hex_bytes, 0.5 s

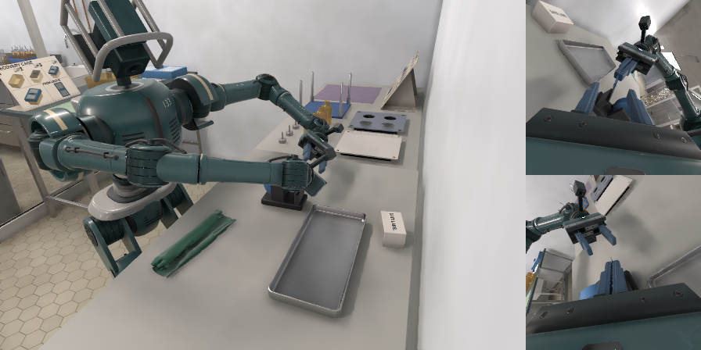R 108 452 821, 28 47 83, 69 50 -52, 2. L 131 459 903, -20 13 -97, -77 -63 8, 50. Base. Camera 1440, -2 48 88, 100 5 0

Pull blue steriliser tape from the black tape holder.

8067B67FA5E484776AF888008008008008008008C4800800800
